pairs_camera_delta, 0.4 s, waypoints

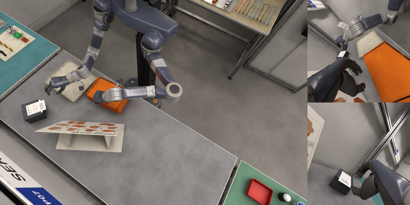R -636 -61 1117, -64 57 52, -63 0 -77, 36, tips 15 22 125, 24 72 125, 7 72 125, -10 40 66, -22 39 60. L -316 -12 1105, -11 41 91, 92 39 -7, 30, tips 15 -24 124, 24 -69 125, 6 -69 126, -10 -40 66, -21 -39 59. Base. Camera 1183, 5 -43 -90

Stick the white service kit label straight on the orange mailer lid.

R: position x=-64 y=+57 z=+58 rotation rx=-3.1 ry=-4.9 rz=+2.9 grip=-1 thumb thumb_x=+0 thumb_y=+0 thumb_z=+0 middle middle_x=+0 middle_y=-1 middle_z=+0 ring ring_x=+0 ring_y=+0 ring_z=+0 little little_x=+0 little_y=+0 little_z=+0 | L: position x=+0 y=+0 z=+0 grip=+1 thumb thumb_x=+0 thumb_y=+1 thumb_z=+0 index index_x=+0 index_y=+0 index_z=+0 middle middle_x=+0 middle_y=+0 middle_z=+0 ring ring_x=+0 ring_y=+0 ring_z=+0 little little_x=+0 little_y=+0 little_z=+0 | base forward=+0 left=+0 turn_left=+0.0
